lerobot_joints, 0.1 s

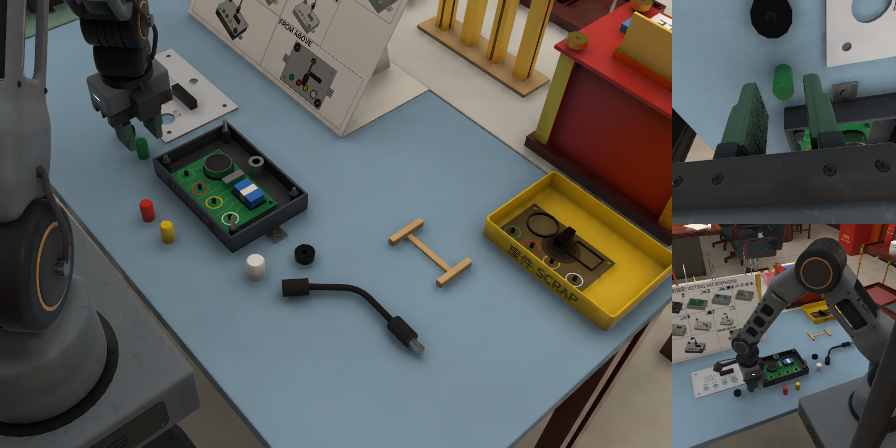R joints -47 35 114 0 31 -44, 345 303 48, 0 0 -100, 100 1 0, 32. Torso joints 505. Base. Camera 10 -482 787, 45 48 -75, 76 -65 4
{"j1.pos": -46.7, "j2.pos": 35.0, "j3.pos": 113.7, "j4.pos": -0.1, "j5.pos": 30.9, "j6.pos": -43.6, "grip.pos": 34, "t1.pos": 505.0, "forward.pos": 0.0, "left.pos": 0.0, "turn_left.pos": 0.0}

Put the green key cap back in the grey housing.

{"j1.pos": -46.7, "j2.pos": 36.9, "j3.pos": 113.7, "j4.pos": -0.1, "j5.pos": 29.0, "j6.pos": -43.7, "grip.pos": 34, "t1.pos": 505.0, "forward.pos": 0.2, "left.pos": 0.0, "turn_left.pos": 0.0}
